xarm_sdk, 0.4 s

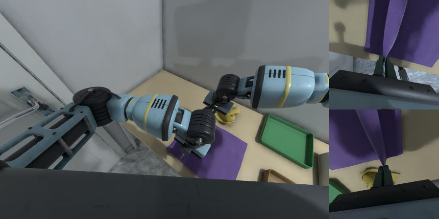R 532 -225 99, 19 -8 -98, 59 81 5, 4. L 328 -77 98, 3 4 -100, -60 -80 -5, 7. Base. Head 3 52. Camera 172 4 563, 62 3 -78, 5 -100 0
right.set_servo_cartesian([531.7, -225.1, 99.3, 177.1, 11.9, 143.1])
right.set_gripper_position(29)
left.set_servo_cartesian([328.1, -77.2, 98.4, -177.1, 0.0, -36.6])
left.set_gripper_position(57)
base.move(0.0, 0.0, 0.0)
head.move(2.9, 51.6)

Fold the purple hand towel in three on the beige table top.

right.set_servo_cartesian([569.7, -171.0, 118.8, 177.4, 12.1, 143.3])
right.set_gripper_position(0)
left.set_servo_cartesian([365.3, -23.7, 115.6, -177.4, 0.2, -36.6])
left.set_gripper_position(33)
base.move(-0.1, 0.1, 0.0)
